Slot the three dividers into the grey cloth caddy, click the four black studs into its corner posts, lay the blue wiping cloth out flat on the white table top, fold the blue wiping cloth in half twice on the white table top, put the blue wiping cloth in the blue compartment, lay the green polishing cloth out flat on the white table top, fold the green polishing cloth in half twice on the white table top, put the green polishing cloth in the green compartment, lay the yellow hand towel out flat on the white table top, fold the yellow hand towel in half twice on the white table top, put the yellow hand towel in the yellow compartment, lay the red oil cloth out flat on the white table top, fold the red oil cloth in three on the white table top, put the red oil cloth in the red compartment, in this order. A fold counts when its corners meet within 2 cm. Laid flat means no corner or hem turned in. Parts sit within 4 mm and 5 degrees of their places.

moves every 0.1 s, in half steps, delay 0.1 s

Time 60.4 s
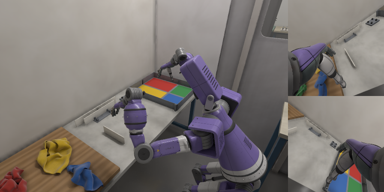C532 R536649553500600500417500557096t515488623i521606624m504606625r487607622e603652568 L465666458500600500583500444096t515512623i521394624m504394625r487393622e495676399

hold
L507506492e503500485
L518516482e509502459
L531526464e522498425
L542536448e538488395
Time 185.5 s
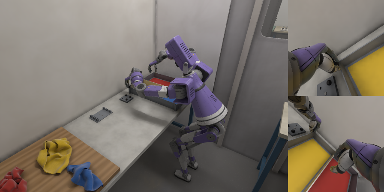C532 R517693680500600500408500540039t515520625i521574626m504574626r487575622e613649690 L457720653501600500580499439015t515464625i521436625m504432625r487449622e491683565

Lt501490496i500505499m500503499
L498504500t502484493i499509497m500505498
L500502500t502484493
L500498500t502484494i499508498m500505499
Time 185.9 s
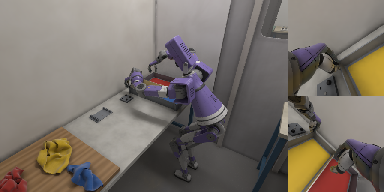C532 R517693680500600500408500540039t515520625i521574626m504574626r487575622e613649690 L457720653501600499580499439011t515462624i521438625m504434625r487440622e491683565

L498496498
L498494498t501490497i500505499m500504499
Lt501488496i500506498
L498494500t501486496i500507498
Lt501485494m500505498
hold
Lt501484494i499508497m501506498r500501500
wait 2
L498496500
L500498500t500488496i500506499m500504499
L500500500t500496499i500502500m500501500
L500504502t500501500i500499500m500499500r500499500
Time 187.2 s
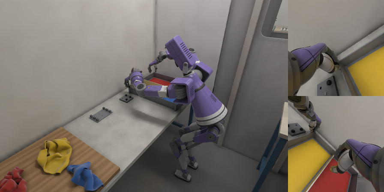C532 R517693680500600500408500540039t515520625i521574626m504574626r487575622e613649690 L457720653501600499580499440011t515462624i521438625m504434625r487441622e491683565

L500506500t500501500m500499500r500498500
Lt500501500i500498500m500498500r500497500
L500506500t500502500i500497500m500497500r500497500
Lt500508500i500493500m500494500r500493500
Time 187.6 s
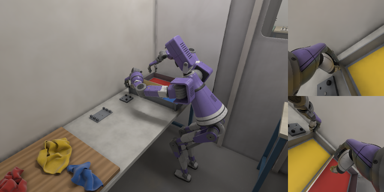C532 R517693680500600500408500540039t515520625i521574626m504574626r487575622e612649690 L457720654501600500580499440014t515464624i521437625m504432625r487438622e491683565

Lt500516500i500491500m500493500r500490500
Lt500518500i500494500m500496500
Lt500516500m500499500
L502502500t500512500m500502500
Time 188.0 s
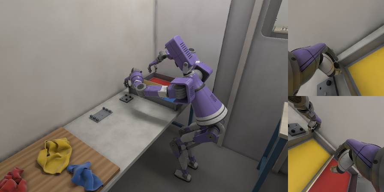C532 R517693680500600500408500540039t515520625i521574626m504574626r487575622e612649690 L457720654501600500580499440035t515478624i521428625m504426625r487429622e491683566

L502492498
L501478496t500497500m500501500r500499500
L499466488t500487499i499503499m500501499
L500468471t500498500i500499500m499500500
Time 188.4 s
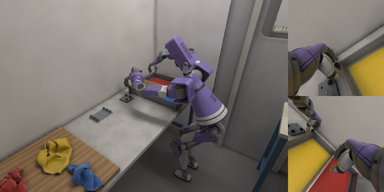C532 R517693680500600500408500540039t515520625i521574626m504574626r487575622e613649690 L457717653501600499580499440040t515483624i521428625m504428625r487427622e491683565

L499484441t500500501m500501500e478496439
L496502417t500501501i500498501m500500501
L491510406
L489514406
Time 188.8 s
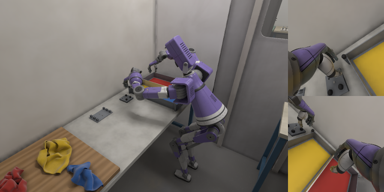C532 R517693680500600500408500540039t515520625i521574626m504574626r487575622e613649690 L456715639500600500580500440037t515480625i521428625m504428625r487427622e487682554

L491518412
L492522426
L492524446
L492528463e502504463
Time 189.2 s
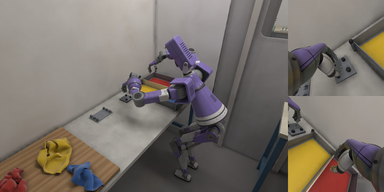C532 R517693680500600500408500540039t515520625i521574626m504574626r487575622e613649690 L454719621500600500580500440035t515479625i521428625m504428626r487427622e486686535

L492532471
L491530477
L492524481
L493518487
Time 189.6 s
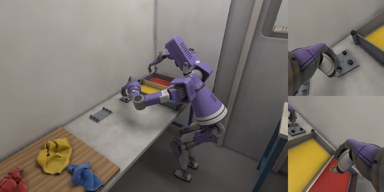C532 R517693680500600500408500540039t515520625i521574626m504574626r487575622e613649690 L453725616501600500580499439035t515478625i521428625m504428626r487427622e487687528

L497508495
hold
hold
L500504500
L498506498i500501500r500501500
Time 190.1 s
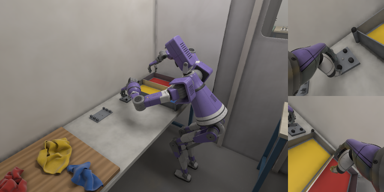C532 R517693680500600500408500540039t515520625i521574626m504574626r487575622e613649690 L452727614501600499580499440035t515478625i521428625m504428626r487427622e487688526

L498510498
L497514497t500499500m500501500
L497516497
L498516498
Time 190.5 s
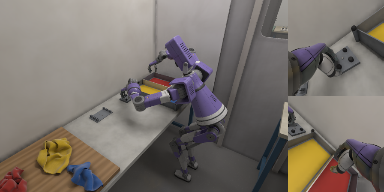C532 R517693680500600500408500540039t515520625i521574626m504574626r487575622e613649690 L452729614501600499580499440035t515478625i521429625m504428626r487428622e487689526

L498516500
L500514500
L500510500
L500506500
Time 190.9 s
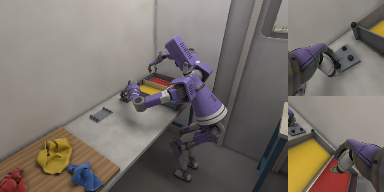C532 R517693680500600500408500540039t515520625i521574626m504574626r487575622e613649690 L451732614501600499580499440034t515478625i521429625m504429626r487428622e488691526

hold
hold
L500500500
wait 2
L502500500
hold
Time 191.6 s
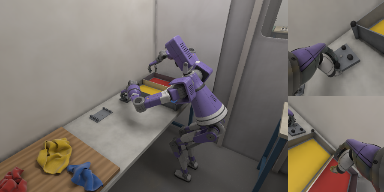C532 R517693680500600500408500540039t515520625i521574626m504574626r487575622e613649690 L451733614501600499580499440034t515478625i521429625m504429626r487428622e488691525

L502498500
hold
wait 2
Lt500495500i500505500m500506500r500506500
hold
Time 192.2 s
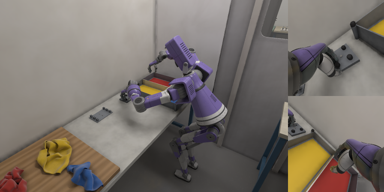C532 R517693680500600500408500540039t515520625i521574626m504574626r487575622e613649690 L452733614501600499580499440034t515478625i521429625m504429626r487428622e488691525

Lt500495500i500505500m500506500r500506500
Lt499495500i500505500m500506500r500506500
Lt499495500i500505500m500506500r500506500
Lt500495500i500505500m500506500r500506500
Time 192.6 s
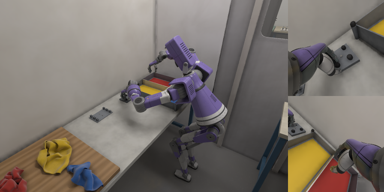C532 R517693680500600500408500540039t515520625i521574626m504574626r487575622e613649690 L452733614501600499580499440021t515472625i521435625m504436626r487435622e488691525

Lt500495500i500501500m500501499r500506499
Lt500499500i500501500m500502499r500506499
Lt501489497i500507498m500505498
Lt502479492i499513495m500508497
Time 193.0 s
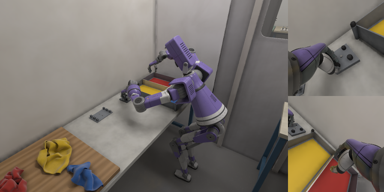C532 R517693680500600500408500540039t515520625i521574626m504574626r487575622e613649690 L452733614501600499580499440015t515468625i521437626m504439626r487443621e488691525

Lt503472488i499517494m501510496
Lt502477491i499514495m501508497
Lt501482494i499513496r500501501
Lt501483494
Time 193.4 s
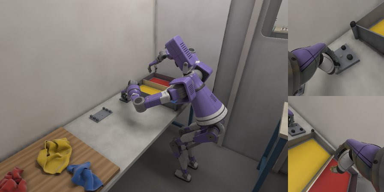C532 R517693680500600500408500540039t515520625i521574626m504574626r487575622e613649690 L452733614501600499580499440011t515465624i521438625m504440626r487445621e488691525

hold
hold
L500496500
L500492498
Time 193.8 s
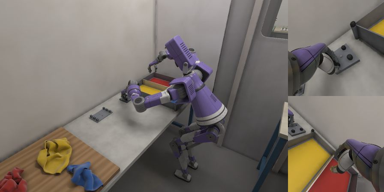C532 R517693680500600500408500540039t515520625i521574626m504574626r487575622e613649690 L452733614501600499580499440011t515466624i521438626m504440626r487446622e488691525

L498488500
L498486500
L500482500
L500482500
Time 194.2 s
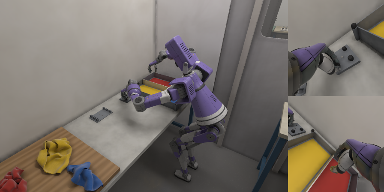C532 R517693680500600500408500540039t515520625i521574626m504574626r487575622e613649690 L451730614501600499580499440011t515466624i521438626m504440626r487446622e488690525

L500486500
L500490500
hold
hold
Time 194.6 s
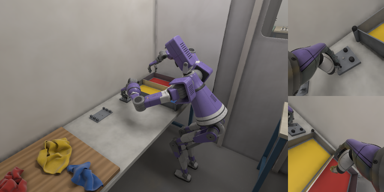C532 R517693680500600500408500540039t515520625i521574626m504574626r487575622e613649690 L451727614501600500580499440011t515466624i521438626m504440626r487446622e487689526

L500500500
hold
R498500498i500499500m500499500 L500498500
R485500487500498500500 L500488492
R468502474500494500500t501502500r500498500 L500476480
R449504462500490500500t500501500i500499500m500499500 L498464466
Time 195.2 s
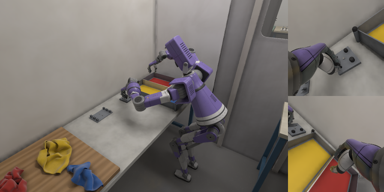C532 R516693679500600500408500539039t515520625i521574626m504574626r487575622e611649690 L452726613501600499580499440011t515466624i521438626m504440626r487446622e487688525

R436506453500488500500t500501500i500499500 L501456457e502472463
R433510447500488502500t500501500i500498500m500498500 L500458455
R435512447500488502500i500499500m500499500 L503468456
R433516447500490500500e429498475 L505478456
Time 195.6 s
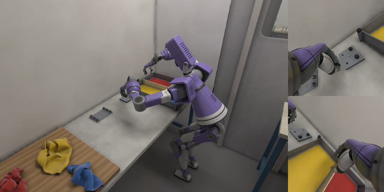C532 R503695670500600500405500532036t515521625i521572626m504573626r487573622e598648688 L451717604500600500580500440011t515466624i521438626m504440626r487446622e488683517

R427516449500492500500 L504482454
R423518450500494502500 L504484452
R423518448500494502500 L506488452
R429518450500494502500e431506458 L506490452
